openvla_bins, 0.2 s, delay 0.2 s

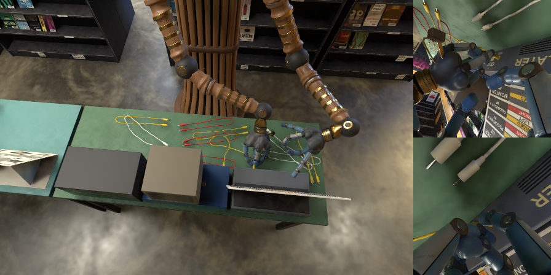R 244 134 1268, -6 90 43, -11 42 -90, 0, tips 0 17 152, 9 -4 178, 0 -24 111, -11 -5 179. L 370 56 1175, -81 35 48, 59 52 62, 26, tips 0 23 163, 146 0 157, 0 -22 163, -146 0 158. Base. Camera 2061, -3 -41 -91

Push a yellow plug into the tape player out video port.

128 130 128 128 128 128 0 128 128 129 134 131 132 128 128 128 123 129 131 128 128 128 128 128 128 34 128 128 128 128 128 128 128 128 128 128 128 128 128 128 128
